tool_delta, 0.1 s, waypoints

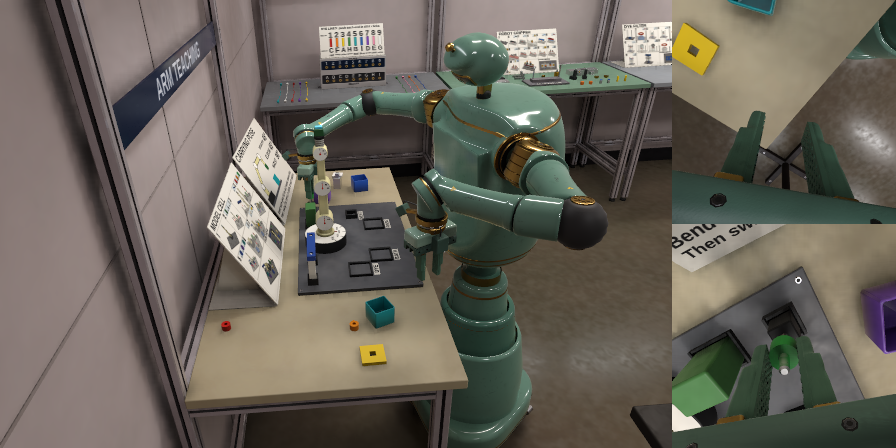R -130 785 1606, 0 100 -1, 21 1 98, 22. L 184 677 946, 1 100 0, 89 -1 46, 33. Base. Camera 1727, -2 50 87, 100 5 0

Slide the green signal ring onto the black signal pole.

R500500522500500500494 L500499500500502500501
